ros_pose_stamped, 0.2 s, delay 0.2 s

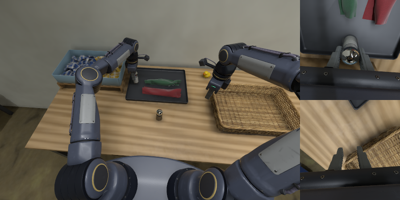R 459 -245 202, 0 0 -100, 85 -52 0, 30. L 675 164 74, -1 0 -100, -100 -1 1, 37. Base. Head 5 55. Camera 46 6 712, 57 5 -82, 9 -100 0
right_pose: {position: {x: 0.4595, y: -0.2451, z: 0.2024}, orientation: {x: -0.872, y: -0.489, z: 0.002, w: 0.000}}
right_gripper: {position: 0.0305}
left_pose: {position: {x: 0.6745, y: 0.1645, z: 0.0742}, orientation: {x: 0.709, y: -0.705, z: -0.002, w: 0.002}}
left_gripper: {position: 0.0369}
base: {forward: 0.0000, left: 0.0000, turn_left: 0.000}
head: {pan: 0.086, tilt: 0.960}

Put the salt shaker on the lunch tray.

right_pose: {position: {x: 0.4596, y: -0.2451, z: 0.2024}, orientation: {x: -0.872, y: -0.489, z: 0.002, w: 0.000}}
left_pose: {position: {x: 0.6749, y: 0.1640, z: 0.0679}, orientation: {x: 0.710, y: -0.705, z: -0.002, w: 0.002}}
left_gripper: {position: 0.0331}
base: {forward: 0.0000, left: -0.0001, turn_left: 0.000}
head: {pan: 0.087, tilt: 0.960}
